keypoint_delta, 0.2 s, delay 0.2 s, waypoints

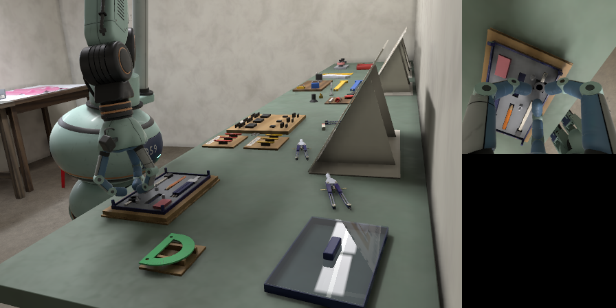R -213 288 756, 8 99 -10, -86 12 50, 24, tips 0 -21 132, 18 8 132, -18 7 132. Base. Camera 316, -2 28 96, 100 7 0

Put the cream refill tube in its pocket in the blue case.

R508483488484508521476498526t500500501i501502501m499503501 B500500500
